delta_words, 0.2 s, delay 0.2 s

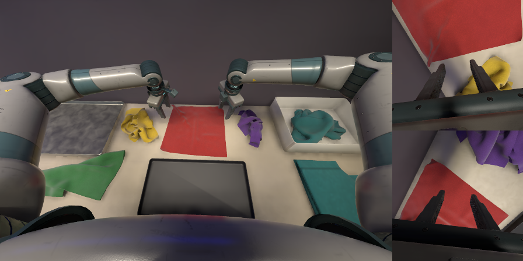R 148 551 496, -1 99 17, 41 15 -90, 62. L -161 553 505, 0 98 21, -29 20 -94, 59. Base. Camera 680, 0 83 56, 100 0 0

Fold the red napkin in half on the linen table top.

R left 1 near 35 tipnear 2 ccw 20 tipright 3 L left 3 near 30 tipnear 3 ccw 11 tipright 2 open 5 B500500500
